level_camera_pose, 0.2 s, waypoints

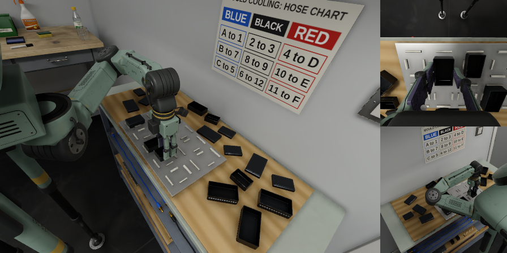R -52 458 408, 1 100 -1, -62 1 79, 42. Base. Camera 1392, 5 65 76, 100 -7 0
R487614352501600499438501579042 B500500500

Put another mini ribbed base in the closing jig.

R487615352501600500438501578033
